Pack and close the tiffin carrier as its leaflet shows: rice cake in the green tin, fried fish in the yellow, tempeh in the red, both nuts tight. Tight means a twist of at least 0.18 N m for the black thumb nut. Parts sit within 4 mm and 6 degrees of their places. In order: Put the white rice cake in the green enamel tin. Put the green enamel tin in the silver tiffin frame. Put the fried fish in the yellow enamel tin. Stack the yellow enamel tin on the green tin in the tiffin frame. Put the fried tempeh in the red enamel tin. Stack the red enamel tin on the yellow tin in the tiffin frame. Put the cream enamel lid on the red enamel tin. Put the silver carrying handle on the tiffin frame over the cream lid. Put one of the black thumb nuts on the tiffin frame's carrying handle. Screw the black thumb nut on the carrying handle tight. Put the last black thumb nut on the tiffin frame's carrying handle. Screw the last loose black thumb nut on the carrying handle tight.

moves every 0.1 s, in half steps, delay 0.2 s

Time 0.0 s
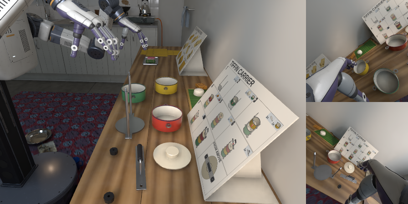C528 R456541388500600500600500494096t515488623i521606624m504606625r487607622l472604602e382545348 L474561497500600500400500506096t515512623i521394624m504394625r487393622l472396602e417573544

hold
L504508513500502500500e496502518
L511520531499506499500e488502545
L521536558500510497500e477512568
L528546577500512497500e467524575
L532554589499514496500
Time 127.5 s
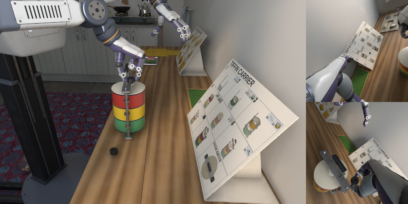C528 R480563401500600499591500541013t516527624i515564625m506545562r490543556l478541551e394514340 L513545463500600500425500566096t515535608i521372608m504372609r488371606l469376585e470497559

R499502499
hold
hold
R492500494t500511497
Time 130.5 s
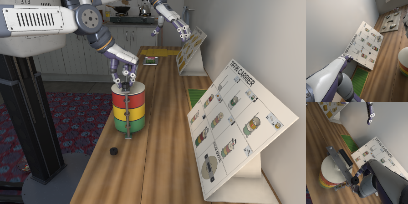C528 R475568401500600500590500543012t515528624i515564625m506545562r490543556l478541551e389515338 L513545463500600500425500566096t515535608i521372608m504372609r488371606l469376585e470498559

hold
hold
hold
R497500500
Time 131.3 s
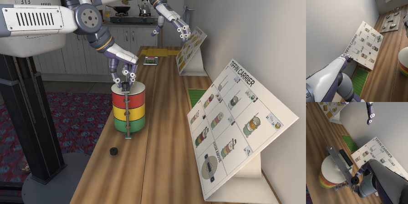C528 R475568401500600500590500543012t515528624i515564625m506545562r490543556l478541551e389515338 L513545463500600500425500566096t515535608i521372608m504372609r488371606l469376585e470498559

Rt503510498
R501502499
hold
R501502501
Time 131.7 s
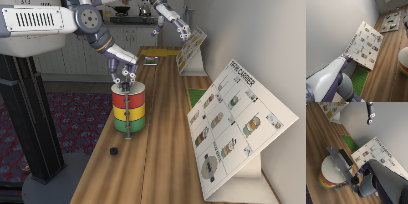C528 R475568401500600500590500543012t515528624i515564626m506545562r490543556l478541551e389515338 L513545463500600500425500566096t515535608i521372608m504372609r488371606l469376585e470498559

R500502503
R497502503
hold
R496502499
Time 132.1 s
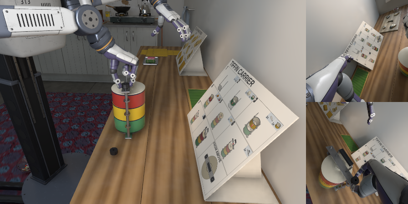C528 R475568401500600500590500543012t516528624i515564625m506545562r490543556l478541551e389515338 L513545463500600500425500566096t515535608i521372608m504372609r488371606l469376585e470498559

hold
R499502499t501510497i502487496
hold
hold
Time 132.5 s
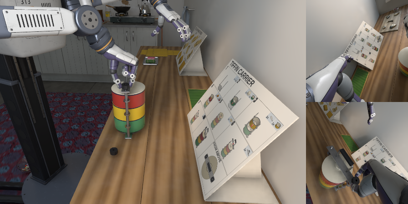C528 R475568401500600500590500543011t517529624i515564625m506545562r490543556l478541551e389516338 L513545463500600500425500566096t515535608i521372608m504372609r488371606l469376585e470498559

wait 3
R500500500
R500502500t499510498
R500504500
hold
R500500500
hold
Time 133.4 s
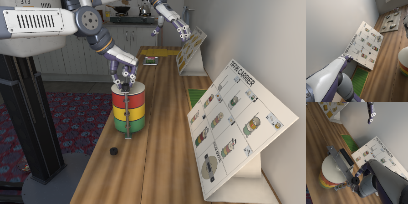C528 R475569401500600500590500543011t516528624i515563625m506545562r490543556l478541551e389516338 L513545463500600500425500566096t515535608i521372608m504372609r488371606l469376585e470498559

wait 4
Rt500508498i501493498m500500501r500500501l500500501
Rt500498500i500502500m500500502
Rt499495500i500505500m500500503r500499502l500499502
Rt495496500i504503500r500499502
Rt489500500i510500500m500500502r500499502l501499502
Rt486505500i514495500r500500502
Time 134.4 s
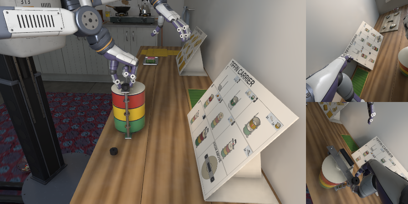C528 R475569401500600500590500543013t516527624i515565625m506545564r490543557l478541552e389516338 L513545463500600500425500566096t515535608i521372608m504372609r488371606l469376585e470498559

Rt488507500i512493500m500500502
Rt496508500i505493500r500500501l500500501
Rt503509500i497491499r500500501l500500501
Rt508510499i494490497r500500501l500500501
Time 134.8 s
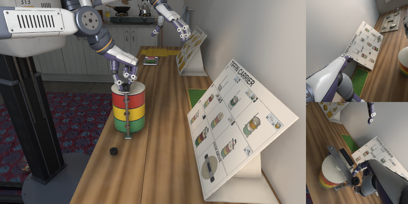C528 R475569401500600500590500543011t501528625i530563626m506545567r490542560l479540554e389516338 L513545463500600500425500566096t515535608i521372608m504372609r488371606l469376585e470498559

Rt510507500i495492498m500499501r500500501
Rt509507499i496494498
Rt509506499i495494498m500500501
Rt510506498i495495497
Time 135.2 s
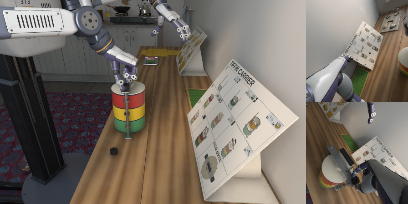C528 R475569401500600500590500543003t502533625i528557625m506545568r490542561l478540555e389516338 L513545463500600500425500566096t515535608i521372608m504372609r488371606l469376585e470498559

R500500500t511507498i494495497r500500501l500500501
Rt512508498i494494497
Rt512509498i494493497
Rt511510497i494492497
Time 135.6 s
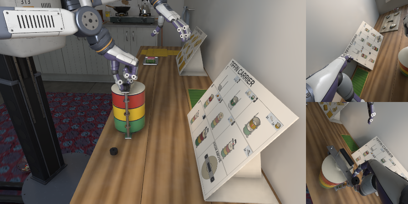C528 R475569401500600500590500543007t505530624i525560625m506545569r490542562l478540556e389516338 L513545463500600500425500566096t515535608i521372608m504372609r488371606l469376585e470498559

Rt510511497
Rt505500500i497500500
Rt503498500i499502500
Rt502496500i499504500
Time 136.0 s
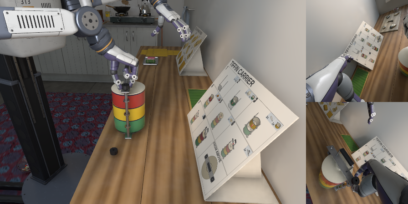C528 R475569401500600500590500543012t514528625i516564625m506545569r490542562l478540556e389516338 L513545463500600500425500566096t515535608i521372608m504372609r488371606l469376585e470498559

Rt499497499i501503499
Rt491499500i507501500
Rt485503500i513497500
Rt485507500i514493500
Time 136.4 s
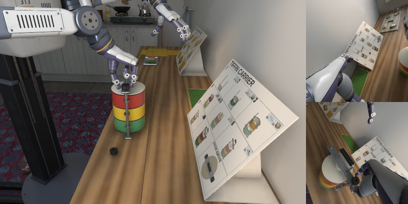C528 R475569401500600500590500543016t517525625i515567626m506545569r490542562l478540556e389516338 L513545463500600500425500566096t515535608i521372608m504372609r488371606l469376585e470498559

Rt491508499i508492499
Rt500509499i501492499
Rt506510499i495490498
Rt508510499i494490498
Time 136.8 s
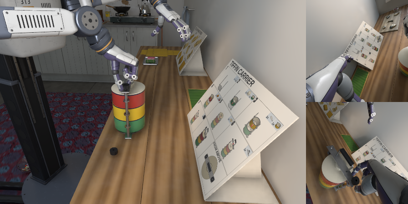C528 R475569401500600500590500543009t500530625i531562625m506545569r490542562l478540556e389516338 L513545463500600500425500566096t515535608i521372608m504372609r488371606l469376585e470498559

Rt509507500i496493498
Ri495494498
Rt510506499
Rt511507498i494494497
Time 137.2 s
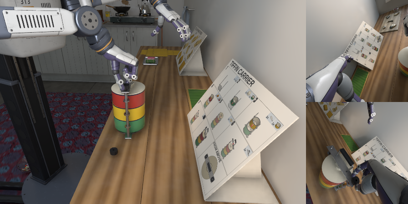C528 R475569401500600500590500543004t502533624i528557625m506545569r490542562l478540556e389516338 L513545463500600500425500566096t515535608i521372608m504372609r488371606l469376585e470498559

Rt512507498i494494497
Rt512508498i493493497
Rt511510497i494492497
Rt509511497i495491497
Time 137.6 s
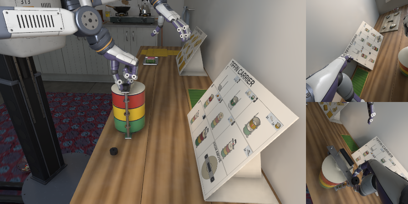C528 R475569401500600500590500543009t507529625i524561626m506545569r490542562l478540556e389516338 L513545463500600500425500566096t515535608i521372608m504372609r488371606l469376585e470498559

Rt507512497
Rt503500500i498501500
Rt502497500i500504500
Rt501496500i500504500
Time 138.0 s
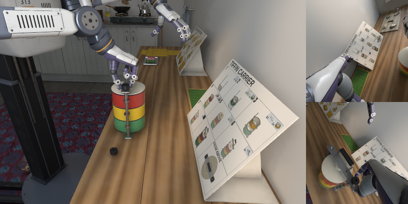C528 R475569401500600500590500543012t516527625i515564626m506545569r490542562l478540556e389516338 L513545463500600500425500566096t515535608i521372608m504372609r488371606l469376585e470498559

Rt495498499i505502499
Rt487502500i511499500
Rt484506500i514495500
Rt488508500i511493500
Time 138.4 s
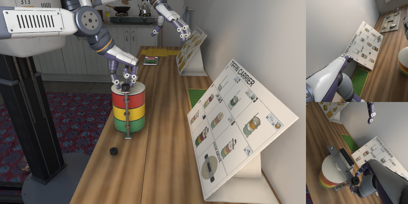C528 R475569401500600500590500543017t516524625i517567625m506545569r490542562l478540556e389516338 L513545463500600500425500566096t515535608i521372608m504372609r488371606l469376585e470498559

Rt496508499i504492499
Rt504510499i497491498
Rt508510499i494490498
Rt509507500
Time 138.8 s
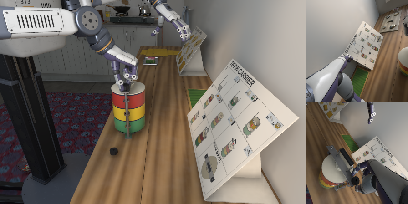C528 R475569401500600500590500543006t500531625i531560625m506545569r490542562l478540556e389516338 L513545463500600500425500566096t515535608i521372608m504372609r488371606l469376585e470498559

Rt509506499i496494498
Rt510506499i496495498
Rt510507498i494495497
Rt511507498i494495497
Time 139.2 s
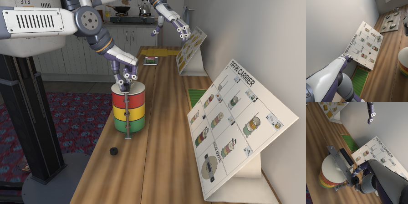C528 R475569401500600500590500543004t502532625i528557625m506545569r490542562l478540556e389516338 L513545463500600500425500566096t515535608i521372608m504372609r488371606l469376585e470498559

Rt511508498i493494497
Rt511509497i494493497
Rt510510497i495492497
Rt509511497
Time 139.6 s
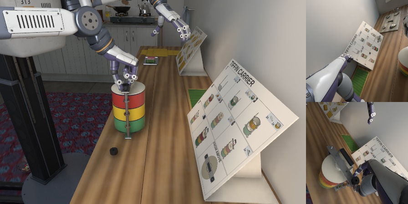C528 R475569401500600500590500543009t507529625i523561625m506545569r490542562l478540556e389516338 L513545463500600500425500566096t515535608i521372608m504372609r488371606l469376585e470498559

Rt504500500i498501500
Rt503497500i499504501
Rt502496499i499504500
Rt497497500i502503500
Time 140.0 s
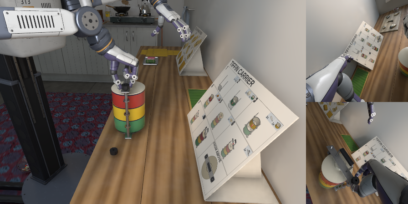C528 R475569401500600500590500543012t516528625i515564625m506545569r490542562l478540556e389516338 L513545463500600500425500566096t515535608i521372608m504372609r488371606l469376585e470498559

Rt490500500i509500500
Rt485504500i514496500
Rt485507500i513493500
Rt493508500i507493499
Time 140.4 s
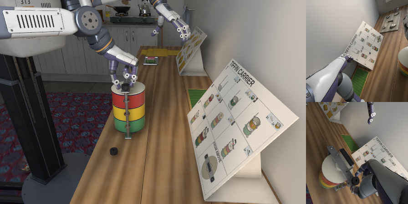C528 R475569401500600500590500543017t513524624i519568626m506545569r490542562l478540556e389516338 L513545463500600500425500566096t515535608i521372608m504372609r488371606l469376585e470498559

Rt501509500i499492499
Rt507511499i494490498
Rt508510499i494490498
Rt509506499i496494498
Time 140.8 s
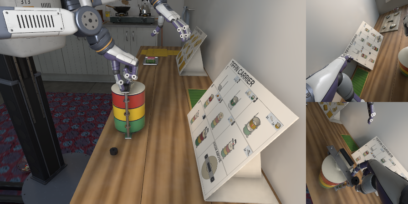C528 R475569401500600500590500543005t500533625i530559625m506545569r490542562l478540556e389516338 L513545463500600500425500566096t515535608i521372608m504372609r488371606l469376585e470498559

Rt509506499i496494497
Rt510506499i495495497
Rt511506498i494495497
Rt512507498i494494497
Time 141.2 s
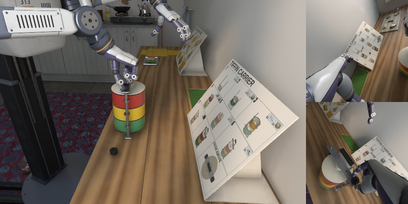C528 R475569401500600500590500543004t503532625i527558625m506545569r490542562l478540556e389516338 L513545463500600500425500566096t515535608i521372608m504372609r488371606l469376585e470498559

Rt512508497i494493497
Rt511509497i494492497
Rt510510497
hold
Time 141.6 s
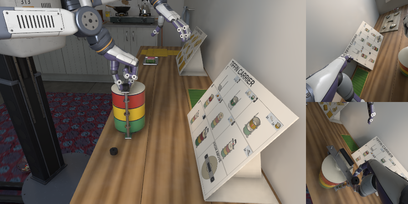C528 R475569401500600500590500543009t508529625i522562625m506545569r490542562l478540556e389516338 L513545463500600500425500566096t515535608i521372608m504372609r488371606l469376585e470498559

Rt504499500i499502500
Rt503496500i499505500
R499500501t500496500i500504500
Rt493498500i506501500
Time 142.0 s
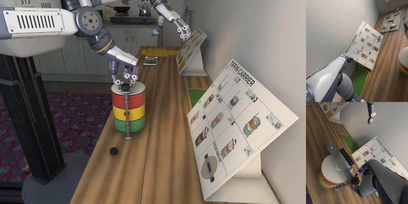C528 R475569401500600500590500543012t516527624i515564625m506545569r490542562l478540556e389516338 L513545463500600500425500566096t515535608i521372608m504372609r488371606l469376585e470498559

Rt486502500i512497500
Rt484507500i514494500
Rt489508500i509493500
Rt498509499i502492499
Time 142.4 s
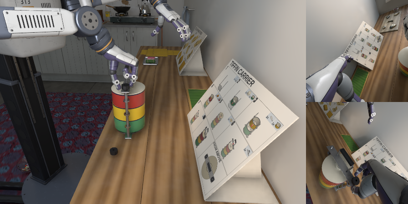C528 R475569401500600500590500543017t510524625i522567625m506545569r490542562l478540556e389516338 L513545463500600500425500566096t515535608i521372608m504372609r488371606l469376585e470498559

Rt505510499i496490498
Rt508510499i494490498
Rt509507500i495493498
Rt509507500i496494498
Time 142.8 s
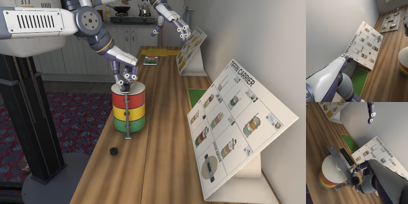C528 R475569401500600500590500543004t500532624i530558625m506545569r490542562l478540556e389516338 L513545463500600500425500566096t515535608i521372608m504372609r488371606l469376585e470498559

Rt510507499i496494497
Rt511507498i495495497
Rt512507498i494494497
Rt512508497i493493497
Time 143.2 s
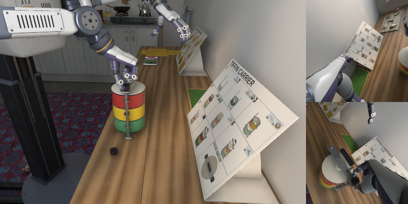C528 R475569401500600500590500543005t503532625i527558625m506545569r490542562l478540556e389516338 L513545463500600500425500566096t515535608i521372608m504372609r488371606l469376585e470498559

Rt512509497i494492497
Rt510511497i495491497
Rt508512497
Rt504500500i498501500
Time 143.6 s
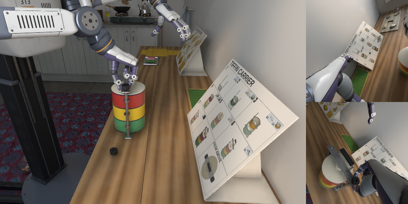C528 R475569401500600500590500543011t511528625i519563625m506545569r490542562l478540556e389516338 L513545463500600500425500566096t515535608i521372608m504372609r488371606l469376585e470498559

Rt502497500i499504500
Rt500496500i499504500
Rt495497500i503503500
Rt489501500i510499500
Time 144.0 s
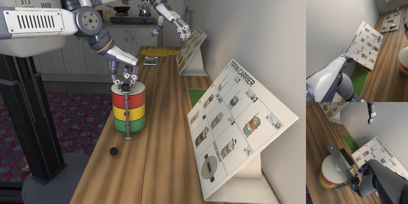C528 R475569401500600500590500543013t517527625i515565626m506545569r490542562l478540556e389516338 L513545463500600500425500566096t515535608i521372608m504372609r488371606l469376585e470498559

Rt484505500i514495500
Rt486507500i512493500
Rt494508499i505493499
Rt503510499i498491498
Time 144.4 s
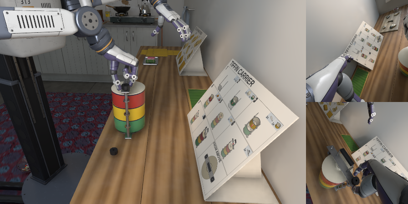C528 R475569401500600500590500543015t506526625i525566626m506545569r490542562l478540556e389516338 L513545463500600500425500566096t515535608i521372608m504372609r488371606l469376585e470498559

Rt508511499i494490498
Rt510508500
Ri496494498
Rt510507499i496494498
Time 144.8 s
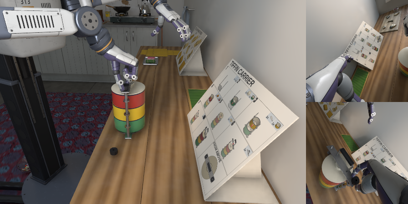C528 R475569401500600500590500543004t501533625i529557625m506545569r490542562l478540556e389516338 L513545463500600500425500566096t515535608i521372608m504372609r488371606l469376585e470498559

Rt510507498i495495497
Rt511507498i494495497
Rt512508497i494494497
Rt512510497i494493497
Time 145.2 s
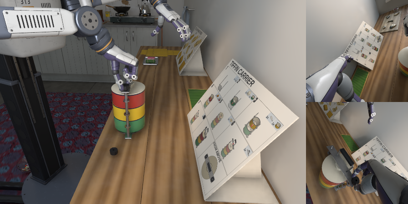C528 R475569401500600500590500543007t504530625i526559625m506545569r490542562l478540556e389516338 L513545463500600500425500566096t515535608i521372608m504372609r488371606l469376585e470498559

R500500500t510511497i494492497
Rt509511497
Rt504501500i497501500
Rt502498499i499503500
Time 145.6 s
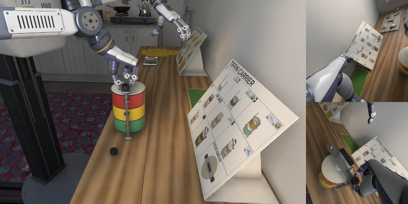C528 R475569401500600500590500543011t513528625i518563625m506545569r490542562l478540556e389516338 L513545463500600500425500566096t515535608i521372608m504372609r488371606l469376585e470498559

Rt502496499i500505500
Rt499497500i501503500
Rt492499500i507501500
Rt486503500i513497500
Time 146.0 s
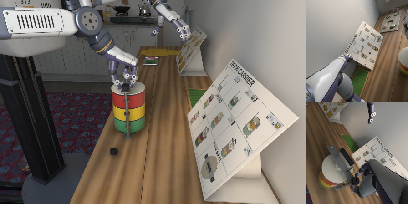C528 R475569401500600500590500543015t517526624i515566625m506545569r490542562l478540556e389516338 L513545463500600500425500566096t515535608i521372608m504372609r488371606l469376585e470498559

Rt484507500i514493500
Rt491508500i509492500
Rt500509500i501492499
Rt506510500i495490498
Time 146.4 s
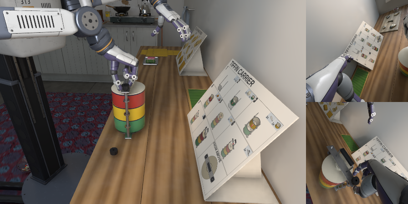C528 R475569401500600500590500543013t503527624i528564626m506545569r490542562l478540556e389516338 L513545463500600500425500566096t515535608i521372608m504372609r488371606l469376585e470498559

Rt508510499i494490497
Rt509507499i496494498
Rt509506499i495495498
Rt510506499
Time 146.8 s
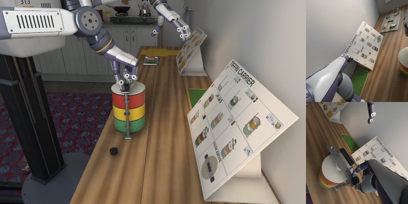C528 R475569401500600500590500543003t501533625i529557625m506545569r490542562l478540556e389516338 L513545463500600500425500566096t515535608i521372608m504372609r488371606l469376585e470498559

Rt510506498i494495497
Rt511507498i494495497
Rt512508498i494494497
Rt511509497i494493497
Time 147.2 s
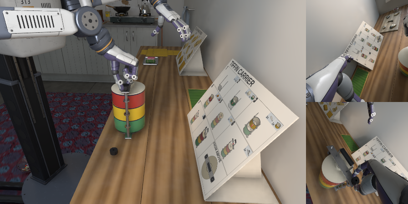C528 R475569401500600500590500543007t505531625i525559625m506545569r490542562l478540556e389516338 L513545463500600500425500566096t515535608i521372608m504372609r488371606l469376585e470498559

Rt510510497
Rt508511497
Rt504499500i498501500
Rt503496500i499504500
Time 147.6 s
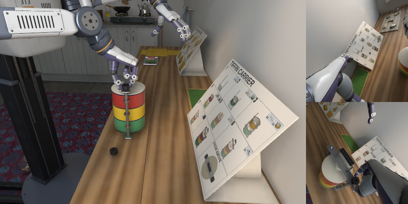C528 R475569401500600500590500543011t514528624i517563625m506545569r490542562l478540556e389516338 L513545463500600500425500566096t515535608i521372608m504372609r488371606l469376585e470498559

Rt501496500i499504500
Rt494498500i504502500
Rt487501500i511499500
Rt484506500i514495500
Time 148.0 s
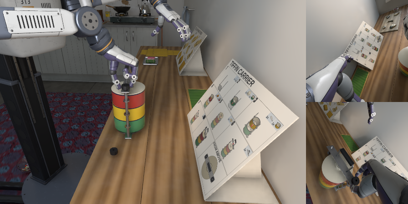C528 R475569401500600500590500543016t517525625i515567625m506545569r490542562l478540556e389516338 L513545463500600500425500566096t515535608i521372608m504372609r488371606l469376585e470498559

Rt488508500i511493500
Rt496509499i504492499
Rt504510499i497491498
Rt508510499i494490498
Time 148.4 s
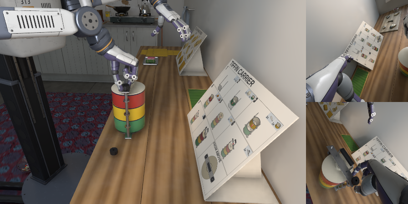C528 R475569401500600500590500543010t501529625i530563625m506545569r490542562l478540556e389516338 L513545463500600500425500566096t515535608i521372608m504372609r488371606l469376585e470498559

Rt509507500
Rt509506499i496494498
Rt510506499i496494497
Rt511506498i495495497
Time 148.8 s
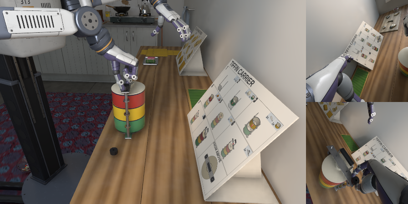C528 R475569401500600500590500543003t502533625i528558625m506545569r490542562l478540556e389516338 L513545463500600500425500566096t515535608i521372608m504372609r488371606l469376585e470498559

Rt512507498i494495497
Rt512507498i493494497
Rt512508498i493493498
Rt511510497i494491497
